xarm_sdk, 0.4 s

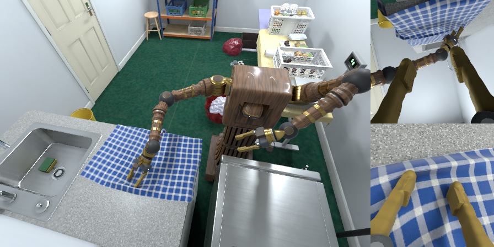R 656 -580 930, 70 -38 -60, -47 -88 0, 45. L 418 -82 1084, 18 -84 -50, 98 21 0, 50. Camera 876 -214 1796, -58 -17 -79, -23 97 -4
right.set_servo_cartesian([656.4, -579.9, 930.0, -179.7, -53.1, -28.5])
right.set_gripper_position(387)
left.set_servo_cartesian([418.0, -82.2, 1084.4, -179.9, 59.7, 102.2])
left.set_gripper_position(425)

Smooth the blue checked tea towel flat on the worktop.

right.set_servo_cartesian([704.5, -580.2, 929.6, -180.0, -60.0, -26.2])
left.set_servo_cartesian([418.8, -82.9, 1084.0, -179.8, 59.6, 102.3])
